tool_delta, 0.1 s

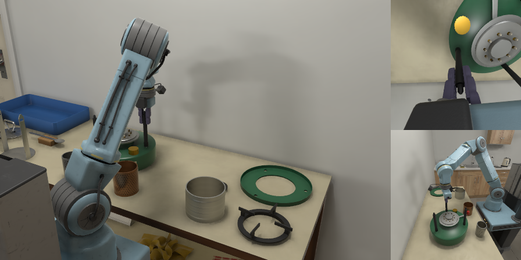R -161 499 1195, 0 100 0, -95 0 30, 12. Camera 668, 0 41 91, 100 -1 0

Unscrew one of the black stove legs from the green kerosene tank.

R501498500499500500511
